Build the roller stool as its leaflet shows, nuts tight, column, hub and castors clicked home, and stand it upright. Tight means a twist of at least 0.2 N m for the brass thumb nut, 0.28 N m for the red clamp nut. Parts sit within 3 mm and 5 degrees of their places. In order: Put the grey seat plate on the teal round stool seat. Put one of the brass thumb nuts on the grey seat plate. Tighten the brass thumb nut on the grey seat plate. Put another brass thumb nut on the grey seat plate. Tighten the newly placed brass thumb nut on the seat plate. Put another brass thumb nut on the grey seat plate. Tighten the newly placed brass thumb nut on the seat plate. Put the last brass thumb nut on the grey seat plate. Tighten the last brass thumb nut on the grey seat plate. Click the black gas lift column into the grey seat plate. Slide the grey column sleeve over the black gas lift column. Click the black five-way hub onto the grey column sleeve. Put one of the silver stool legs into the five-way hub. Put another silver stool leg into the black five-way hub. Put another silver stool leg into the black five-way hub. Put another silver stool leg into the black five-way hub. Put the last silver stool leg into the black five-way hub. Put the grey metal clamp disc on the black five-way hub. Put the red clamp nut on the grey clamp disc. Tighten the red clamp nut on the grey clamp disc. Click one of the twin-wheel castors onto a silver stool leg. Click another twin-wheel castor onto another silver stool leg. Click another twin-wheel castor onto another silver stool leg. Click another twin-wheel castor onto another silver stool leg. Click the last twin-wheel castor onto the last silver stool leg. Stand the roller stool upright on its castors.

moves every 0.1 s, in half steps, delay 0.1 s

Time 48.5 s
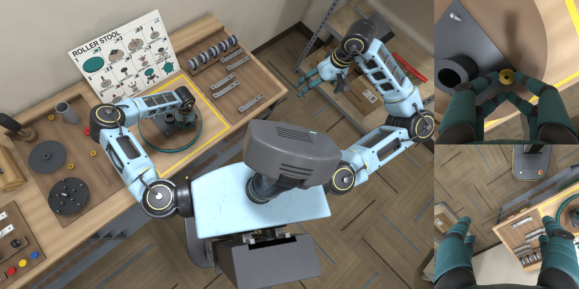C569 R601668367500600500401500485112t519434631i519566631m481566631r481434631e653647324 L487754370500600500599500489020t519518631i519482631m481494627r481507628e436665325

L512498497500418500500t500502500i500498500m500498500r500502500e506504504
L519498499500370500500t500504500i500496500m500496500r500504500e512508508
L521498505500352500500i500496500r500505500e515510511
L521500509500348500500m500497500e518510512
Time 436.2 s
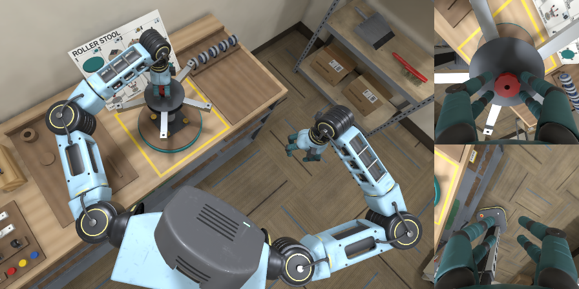C569 R585684315501600500595499469036t519474631i519526631m481526631r481474631e625653255 L469695376499600501475499597044t519530631i519470631m481470631r481530631e417654321

L497500499499344498500
L499498498499344498500
L499498498502346499500t500497500i500503500m500502501r500497500
L499498498502346499500t500487500i500512500m500511501r500487500
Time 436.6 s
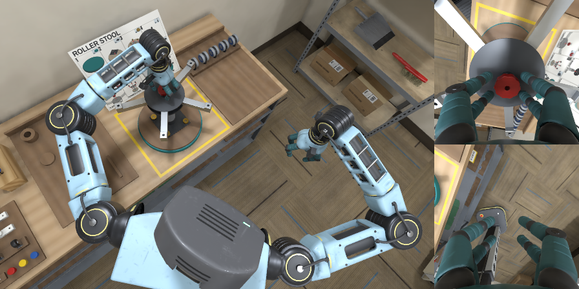C569 R585684315501600500595499469036t519474631i519526631m481526631r481474631e625653255 L469695376500600500413500550043t519530631i519470631m481470631r481530631e417654322

L499498496502348499500i500512500m500512501
L499498496499382498500t500492500i500512500m500512500r500488500
L499500496499430498500t500500499i500503499m500506499r500500499
Lt500496498i500504498m500505498r500495498
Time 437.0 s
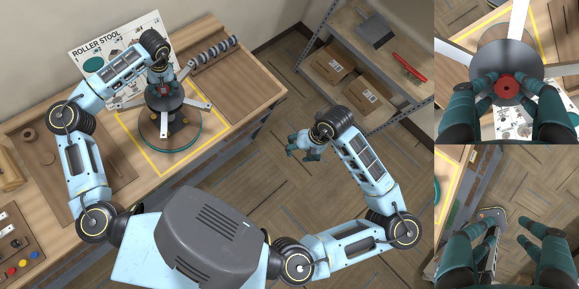C569 R585684315501600500595499469036t519474631i519526631m481526631r481474631e625653255 L469695377499600500404500470024t519520632i519480632m481479632r481521632e417654322

Lt500492497i500509496m500511496r500489496
Lt500491498i500510497m500511496r500486496
Li500510497m500512496
L499498498500514500500t500491497i500513496m500514495r500485495
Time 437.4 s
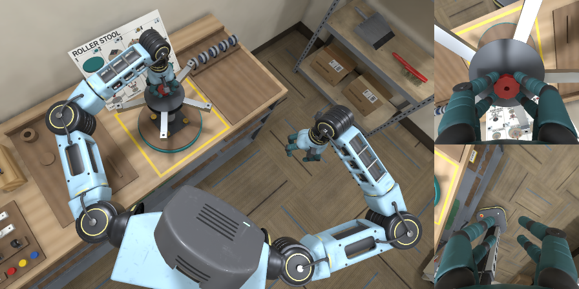C569 R585684315501600500595499469036t519474631i519526631m481526631r481474631e625653255 L469695376500600500406500467021t519518631i519481631m481480631r481520631e417654321

L499498498500560500500t499490497i500515495m500516494r500484494
L499498498500606500500r500483494
L499498498500638500500e505492502
L501498497501650502500
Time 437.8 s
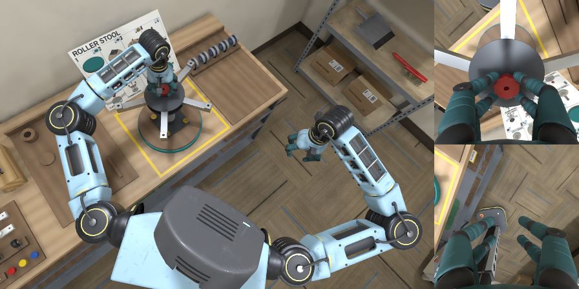C569 R585684315501600500595499469036t519474631i519526631m481526631r481474631e625653255 L469695376500600500400500504021t519518631i519481631m481480631r481520631e417655322

L501498497501652502500
L501498497501654502500
L501498497498654501500
L501498497498654501500
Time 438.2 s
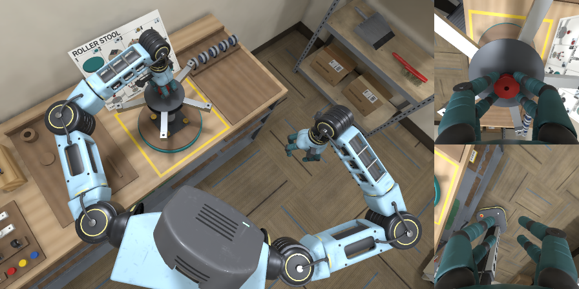C569 R584684315501600500595499469036t519474631i519526631m481526631r481474631e625653255 L468695377499600500440499580021t519518631i519481631m481481631r481520631e417654321

L501498497500654500500
L501498497500656500500
L500496496500656500500
L502496495501654502500
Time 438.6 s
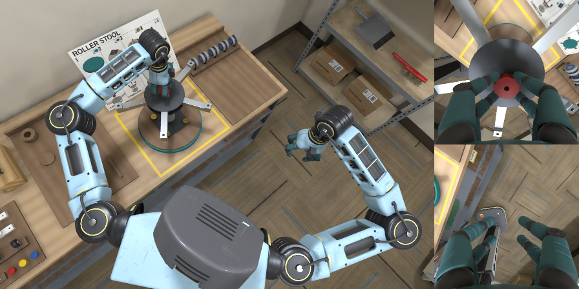C569 R584684315501600500595499469036t519474631i519526631m481526631r481474631e625653255 L468695377500600500536500593021t519518631i519481631m481481631r481520631e417655322

L502498495500654500500
L502496495500654500500
L502496495500656500500
L500496496500656500500
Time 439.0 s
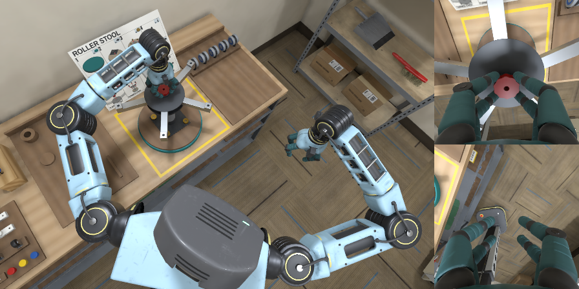C569 R584684316501600500595499469036t519474631i519526631m481526631r481474631e625653255 L469695377499600500595500531021t519518631i519481631m481480631r481520631e417655322

L500496496500654500500
L500496496500654500500e503496501
L500496496501654502500
L500496494501656502500
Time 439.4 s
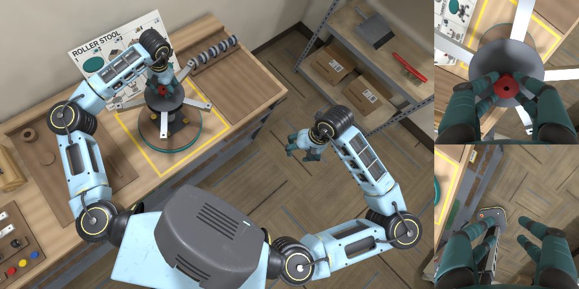C569 R585684315501600500595499469036t519474631i519526631m481526631r481474631e625653255 L469695377500600500583501445021t519518631i519481631m481480631r481520631e417655322

L500496496498654501500
L499496496498654501500
L499496496498654501500
L499496496500626500500t500494498i500510497m500511497r500490497
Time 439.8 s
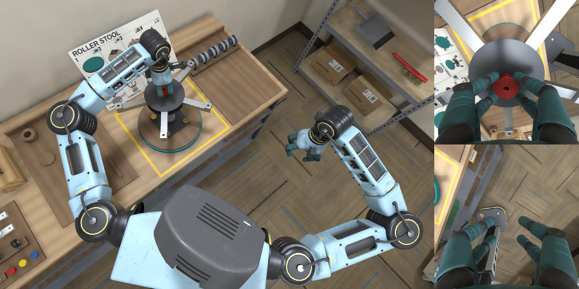C569 R585684315501600500595499469036t519474631i519526631m481526631r481474631e625653255 L469695377499600500509500400021t519517631i519481631m481480631r481520631e417655322

L499496496500536500500t500499499i500502499m500502499r500498499
L499496496500444500500t500502500i500498500m500498500r500502500
L499498496500380500500t500503500i500496500m500497500r500503500
L499498496502354499500t500507500i500494500m500494500r500506500
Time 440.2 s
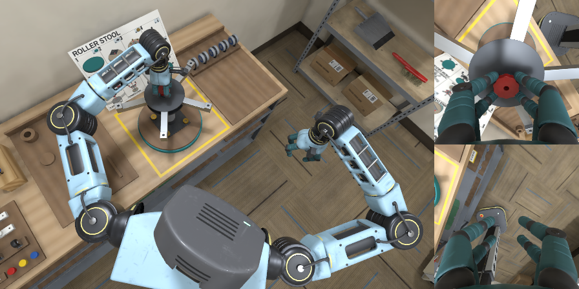C569 R585684315501600500595499469036t519474631i519526631m481526631r481474631e625653255 L469695377499600500505500400024t519520631i519479631m481478632r481521631e417656322

L499500498502348499500t500512500i500489500m500490500r500510500e502492499
L499500498502346499500t500510500i500489499m500491499r500507500
L499500498502346499500t500505500i500495500m500497500
L499500496500346500500i500500499
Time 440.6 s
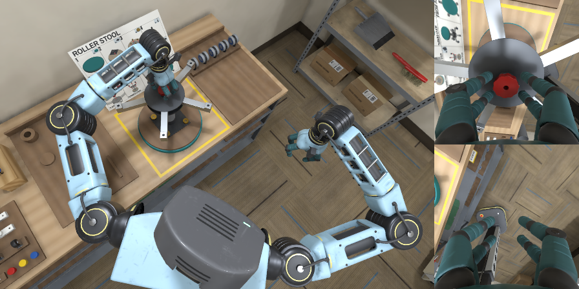C569 R585684315501600500595499469036t519474631i519526631m481526631r481474631e625653255 L469695377499600500586501449047t519531631i519468631m481468631r481530631e417655322

L499500496502346499500t500499500i500502500m500502500
L499498496502346499500
L499498498502346499500
L499498498501346497500
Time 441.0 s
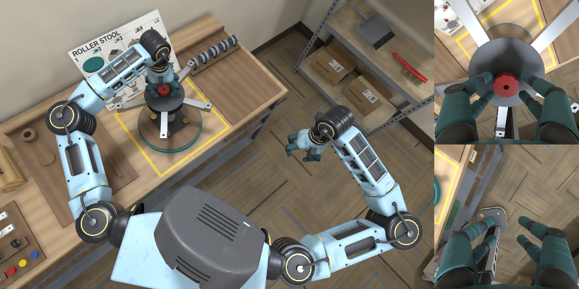C569 R585684315501600500595499469036t519474631i519526631m481526631r481474631e625653255 L469695376499600500593501536044t519530631i519470631m481470631r481530631e417655322

L499500498501346497500
L499500498500346500500
L499500496500346500500
L499500496500346500500
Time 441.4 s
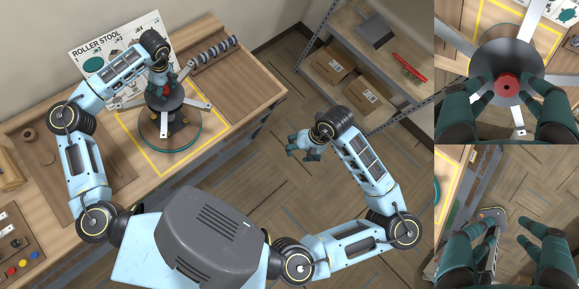C569 R585684315501600500595499469036t519474631i519526631m481526631r481474631e625653255 L469695376499600500530500595044t519530631i519470631m481470631r481530631e417655322

L499500496502346499500
L499498498502346499500e502492499
L499498498502346499500
L497498499499346498500
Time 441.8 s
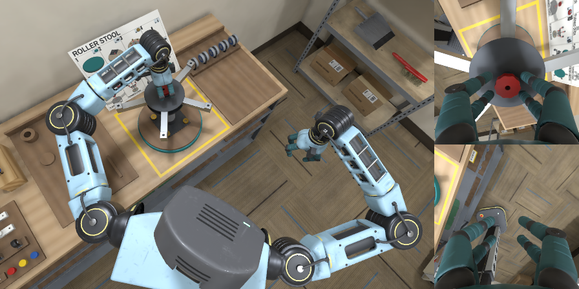C569 R585684315501600500595499469036t519474631i519526631m481526631r481474631e625653255 L469695376499600501444499583044t519530631i519470631m481470631r481530631e417654321

L499498498499346498500
L499500498499346498500t499492500i500508500m500509500r500491500
L499500498502346499500t499488500i500512500m500512500r500487500
L499500496502360499500t500488500i500512500m500513500r500487500
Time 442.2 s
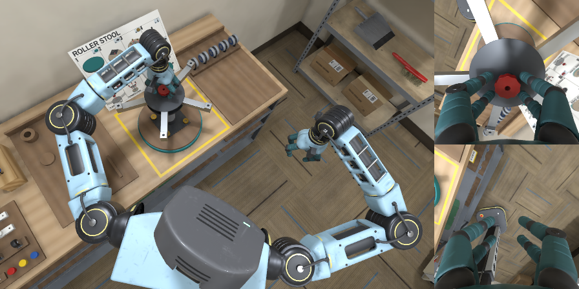C569 R585684315501600500595499469036t519474631i519526631m481526631r481474631e625653255 L469695376499600500402499520037t519526631i519473631m481474631r481526632e417654322

L497498497500406500500t500499500i500501500m500502499r500498499
L499498496500452500500t500498498i500504498m500505497r500494497
Lt500495497i500510496m500511495r500489495
L500498496t500492497i500512495m500514495r500487495
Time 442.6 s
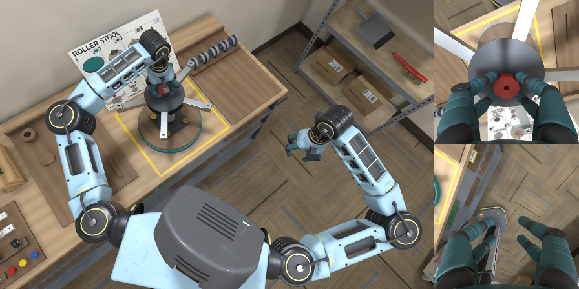C569 R585684315501600500595499469036t519474631i519526631m481526631r481474631e625653255 L469696377499600500405499468025t519521630i519479630m481480630r481520631e417654322

Lt500494498i500510497m500511497r500489496
Li500510497r500489496
L500496496500536500500m500511497r500488496
L500496496500584500500
L500496496500626500500
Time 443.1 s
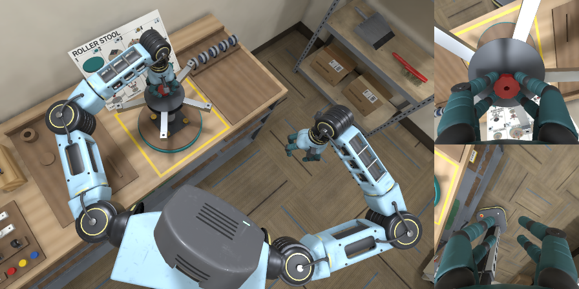C569 R585684315501600500595499469036t519474631i519526631m481526631r481474631e625653255 L469696377499600500403499477023t519520630i519480630m481481630r481520630e417654322

L500496496498646501500
L500496496498654501500
L500496496498656501500
L500496496500656500500
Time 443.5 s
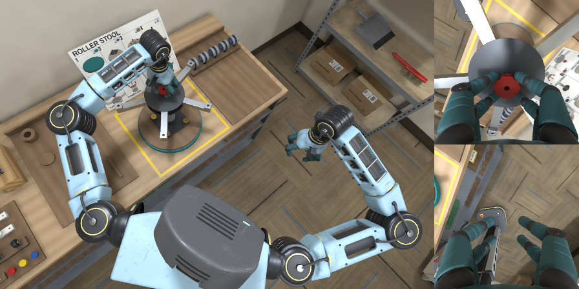C569 R585684315501600500595499469036t519474631i519526631m481526631r481474631e625653255 L469696377499600500417499555023t519520630i519480630m481481630r481520630e417655322

L499496496500656500500
L499496496500656500500e503496501
L499496496501654502500
L500496496501654502500
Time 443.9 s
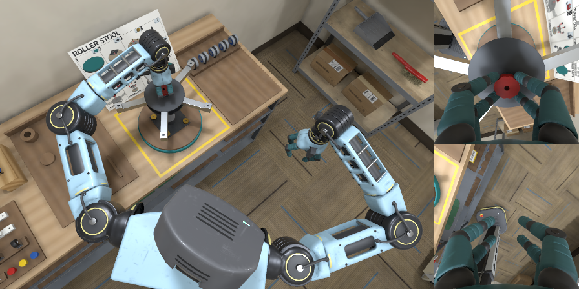C569 R585684315501600500595499469036t519474631i519526631m481526631r481474631e625653255 L469696377500600500481500598023t519520630i519480630m481481630r481520630e417655322

L500496496500654500500
L500496496498654501500
L501496497500654500500
L501496497501656502500
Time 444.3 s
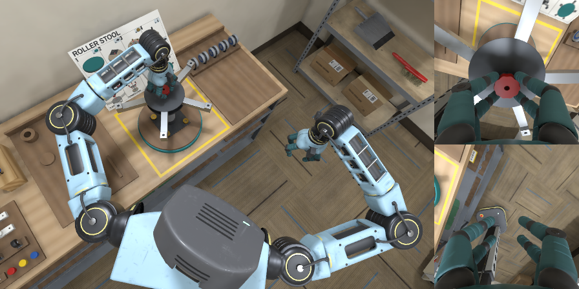C569 R584684315501600500595499469036t519474631i519526631m481526631r481474631e625653255 L469696377500600500573501568023t519520630i519480630m481481630r481520630e417655322

L500496496500656500500
L500496496500656500500
L500496496500654500500
L500496496500654500500
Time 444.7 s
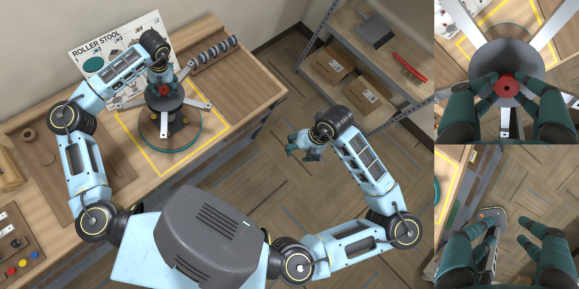C569 R584684315501600500595499469036t519474631i519526631m481526631r481474631e625653255 L468696377499600500599501485023t519519630i519480630m481481630r481519630e417656322

L500496496500654500500
L500496496500654500500i501511496m501510496r501489496
L500496496500654500500e505492502
L500496496500654500500
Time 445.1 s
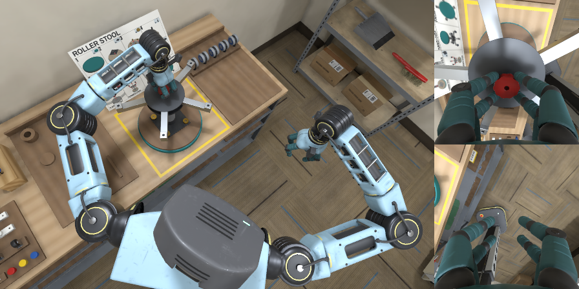C569 R584684315501600500595499469036t519474631i519526631m481526631r481474631e625653255 L468696377500600500550500414023t519519630i519480630m481481630r481519630e417656322

L500494496500652500500i501510497m501510497r501490497
L500494496500584500500t500498500i500504499m500504499r500496499
L500494496500486500500t500501500i500499500m500499500r500501500
L500496496500404500500t500503500i500497500m500498500r500503500
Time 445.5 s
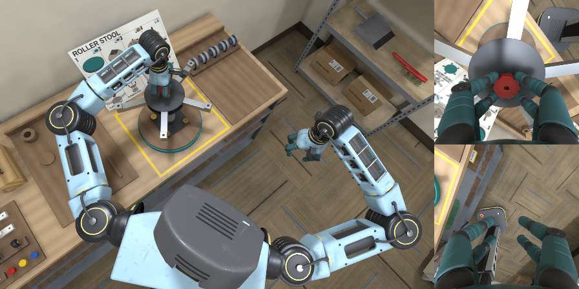C569 R584684316501600500595499469036t519474631i519526631m481526631r481474631e625653255 L468696377500600500484500401024t519520630i519479630m481480631r481520631e417655321

L500496496500364500500t500505500i500496500m500496500r500504500
L501498497500350500500t500509500i500492500m500492500r500509500
L501500497502348499500t499507501i500493500m500491500
L499500498502346499500i500495500m500494500
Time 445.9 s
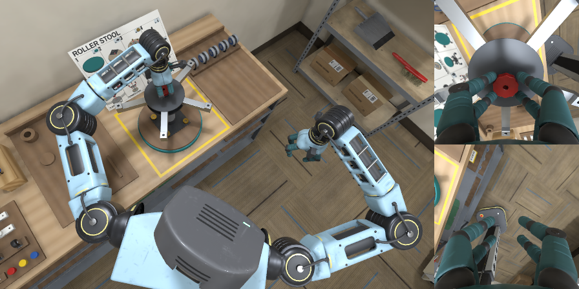C569 R585684315501600500595499469036t519474631i519526631m481526631r481474631e625653255 L469695376499600500546500411034t519525630i519475631m481475631r481524631e417655322

L499500496502346499500
L499498496502346499500t500501500m500499500
L499498496500346500500m500501500
L499498498500346500500e504494500
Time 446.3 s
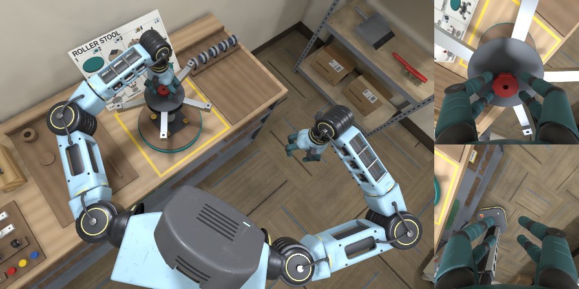C569 R585684315501600500595499469036t519474631i519526631m481526631r481474631e625653255 L469695376499600500600501491043t519529631i519470631m481470631r481530631e417656322

L499498498502346499500
L499498498502346499500
L499500496502346499500
L499500496502346499500m500499500
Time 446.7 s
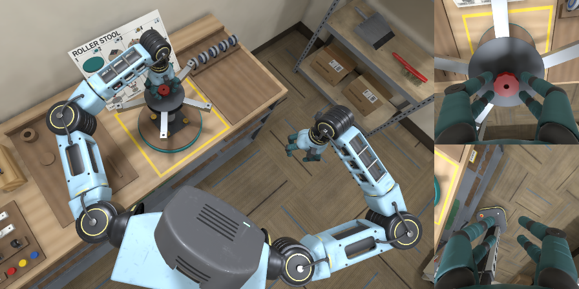C569 R585684315501600500595499469036t519474631i519526631m481526631r481474631e625653255 L469695376499600500569500572043t519530631i519470631m481471631r481530631e417655322

L499500498500346500500
L499498498499346498500
L499498498501346497500
L499498498502346499500
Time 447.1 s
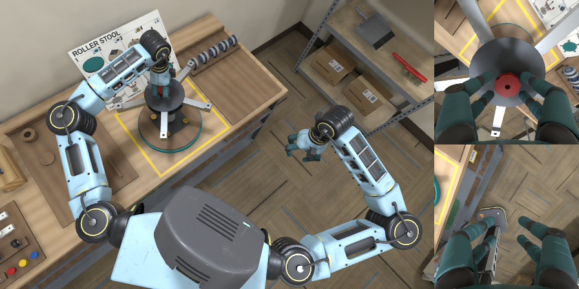C569 R585684315501600500595499469036t519474631i519526631m481526631r481474631e625653255 L469695376499600500487500599043t519530631i519470631m481470631r481530631e417655322

L499500496500344500500e502492499
L499500496500344500500
L499498498501346497500t500498500i500502500m500502500r500498500
L499498498502346499500t500488500i500511500m500512500r500489500
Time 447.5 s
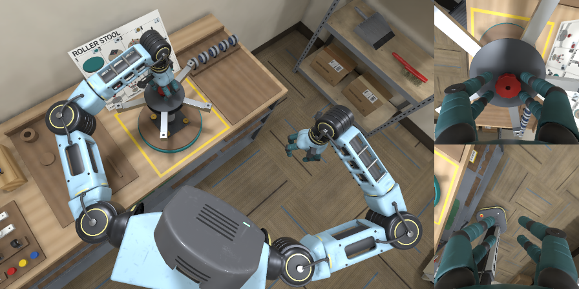C569 R585684315501600500595499469036t519474631i519526631m481526631r481474631e625653255 L469695376499600500420499560043t519530631i519470631m481470631r481530631e417654322

L497498499502348499500r500489500
L497500499500382500500t500489500i500511500m500512500r500489500
L499500498499430498500t500501500i500501500m500501500r500499500
Lt500498498i500504498m500505497r500495498
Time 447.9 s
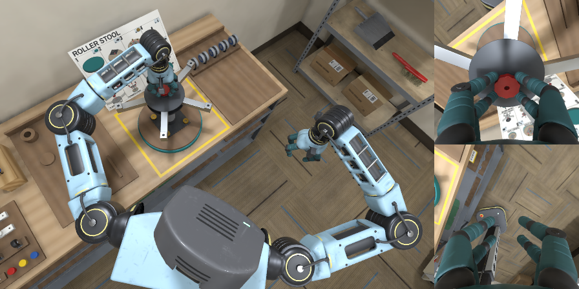C569 R585684315501600500595499469036t519474631i519526631m481526631r481474631e625653255 L469695376499600500403499475023t519520631i519480631m481479632r481521631e417654322

L500500496t500494497i500509496m500511495r500490496
Li500510496m500512496r500489496
Li500508497
L500498496500514500500
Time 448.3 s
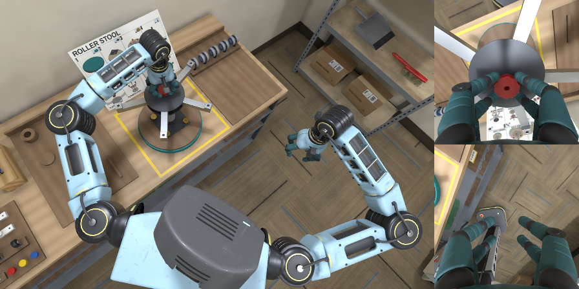C569 R585684315501600500595499469036t519474631i519526631m481526631r481474631e625653255 L469696376499600500405500468022t519520630i519482630m481480630r481520630e417654321

L500498496500560500500
L500498496500606500500
L500498496500638500500
L500498496500650500500
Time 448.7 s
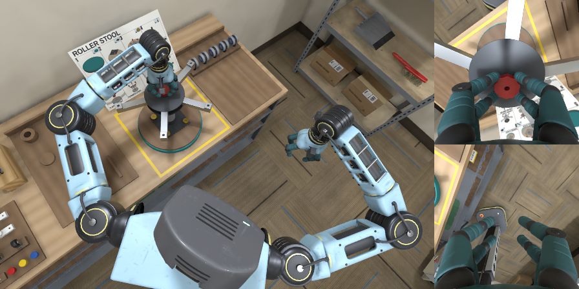C569 R585684315501600500595499469036t519474631i519526631m481526631r481474631e625653255 L469696376500600500400500504021t519520630i519482629m481480630r481521630e417654321

L501498497501654502500
L501496497501656502500
L501496497501656502500
L501498497498658501500
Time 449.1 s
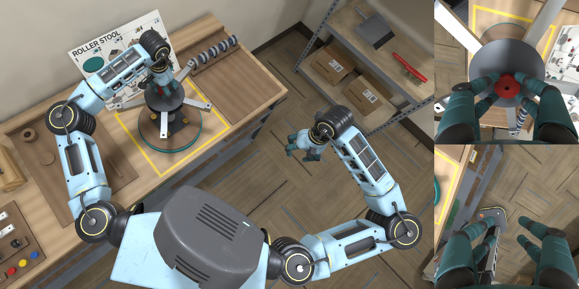C569 R584684315501600500595499469036t519474631i519526631m481526631r481474631e625653255 L469696376499600500440499580021t519520630i519482629m481481630r481521630e417655322

L501498497498656501500
L503496497498656501500
L503496497500656500500e505494502
L502496495500658500500
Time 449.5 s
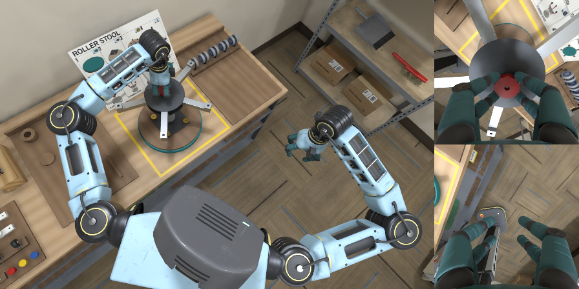C569 R584684315501600500595499469036t519474631i519526631m481526631r481474631e625653255 L468696376499600500514500599022t519520630i519482629m481481630r481521630e417655322

L502496495500658500500
L502496495500656500500
L502496495500656500500
L502496495500656500500
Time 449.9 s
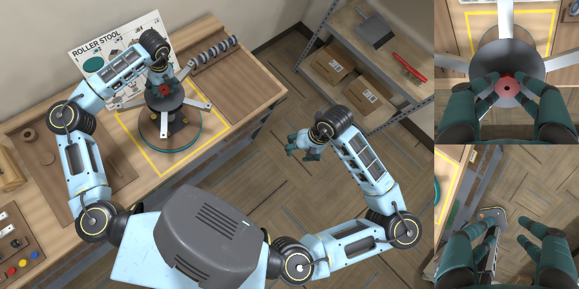C569 R584684316501600500595499469036t519474631i519526631m481526631r481474631e625653255 L468696377499600500586501551022t519520630i519482629m481481630r481521630e417655322

L502496495500656500500
L502496495500656500500
L502496493500656500500
L502496493500656500500
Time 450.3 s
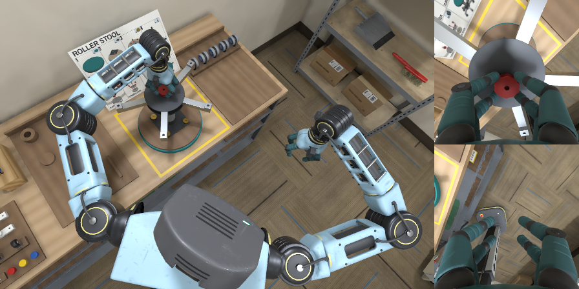C569 R585684316501600500595499469036t519474631i519526631m481526631r481474631e625653255 L469696377499600500589501455022t519519630i519481630m481480630r481520630e417655322

L502496493500658500500
L500496496500658500500
L500496496498656501500
L500496496498626501500t499497499i500506498m500507497r500494498
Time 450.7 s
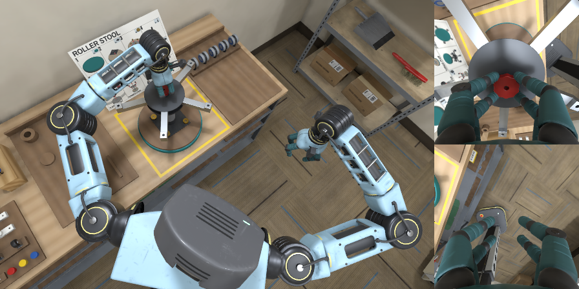C569 R585684315501600500595499469036t519474631i519526631m481526631r481474631e625653255 L469696377500600500519500402022t519519630i519481630m481480630r481520630e417656322

L500496496500538500500t500499500i500501500m500502500r500499500e502492499
L500496496500446500500t500502500i500498500m500499500r500502500
L500496496502382499500t500504500i500496500m500497500r500504500
L500498496502354499500t500507500i500493500m500494500r500507500
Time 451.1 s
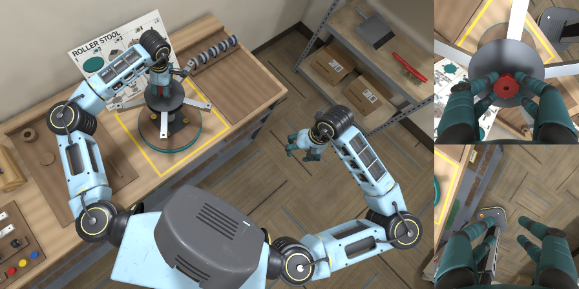C569 R585684315501600500595499469036t519474631i519526631m481526631r481474631e625653255 L469695376499600500504500400025t519520630i519479630m481477631r481521630e417655322

L499500496502348499500t500508501i500491501m500493500r500509501
L499502496500346500500i500491501m500494500
L497502499500346500500t500504501i500496501m500497500r500504501
L499500498502346499500r500501500
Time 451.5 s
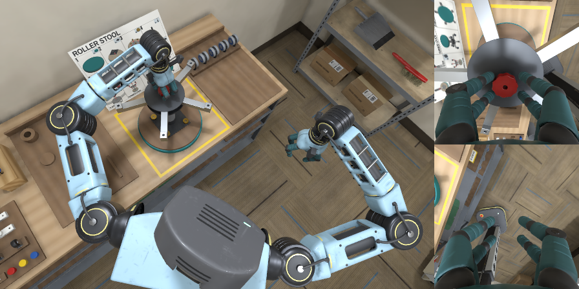C569 R585684315501600500595499469036t519474631i519526631m481526631r481474631e625653255 L469696376499600500580501440042t519528631i519470631m481470631r481529631e417655322

L499500498502346499500t499501500
L499498498502346499500
L499498498502344499500
L499498498502344499500
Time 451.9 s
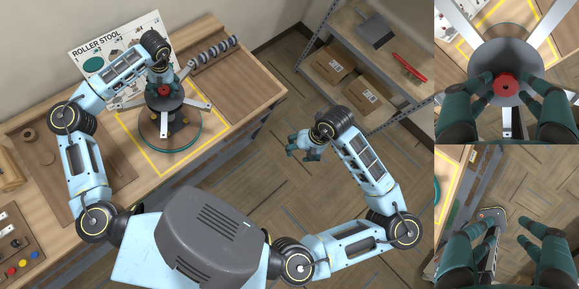C569 R585684315501600500595499469036t519474631i519526631m481526631r481474631e625653255 L469696376499600500597501525043t518529631i519470631m481470631r481530631e417655322

L499500496502346499500e503492501
L499500496502346499500
L499498496502346499500
L499498498499346498500
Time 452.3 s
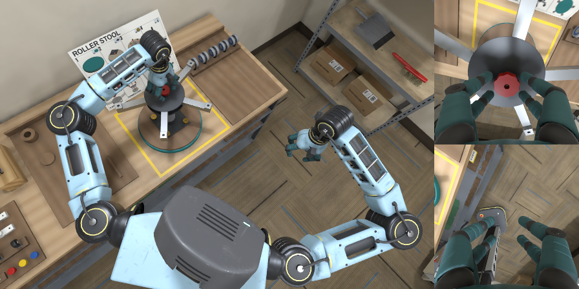C569 R585684315501600500595499469036t519474631i519526631m481526631r481474631e625653255 L469696376499600501551500586043t518529631i519470631m481470631r481530631e417655322

L499498498499346498500
L499500498499346498500
L499500498500346500500
L499498496502346499500
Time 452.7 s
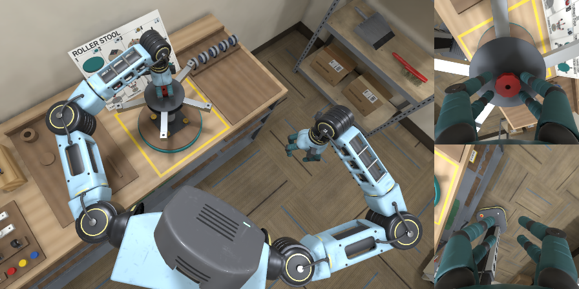C569 R585684315501600500595499469036t519474631i519526631m481526631r481474631e625653255 L469696376500600500454500589043t518529631i519470631m481470631r481530631e417655322

L499498496502346499500
L499498496502346499500t500492500i500508500m500508500r500492500
L497500499499346498500t500488500i500512500m500512500r500488500
L497500499499360498500t500488500i500512500m500512500r500488500
